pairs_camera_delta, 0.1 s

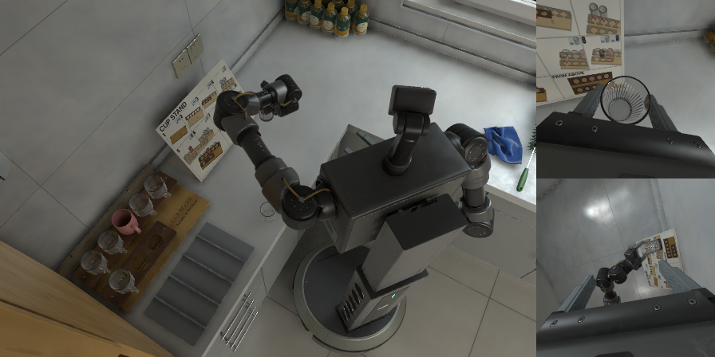R 318 -133 1517, -70 -69 20, -19 45 87, 110. L -14 -309 1637, -37 -23 90, 85 -48 23, 73. Base. Camera 1468, -5 -49 -87

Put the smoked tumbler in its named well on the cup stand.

R: position x=-1 y=+0 z=+0 | L: position x=-2 y=+1 z=-1 rotation rx=+0.1 ry=+0.0 rz=+0.0 grip=-10 | base forward=+0 left=+0 turn_left=+4.6
